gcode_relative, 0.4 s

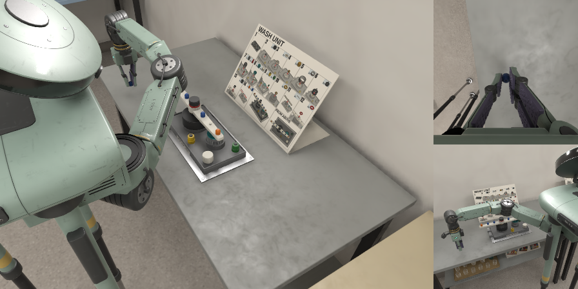R 434 613 64, 0 1 -100, 100 0 0, 14. Base. Camera 155 -573 824, 36 63 -69, 87 -50 0

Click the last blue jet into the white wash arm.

G91 G1 X-11.2 Y-76.2 Z21.5 A0.0 B0.0 C0.0 S8.8
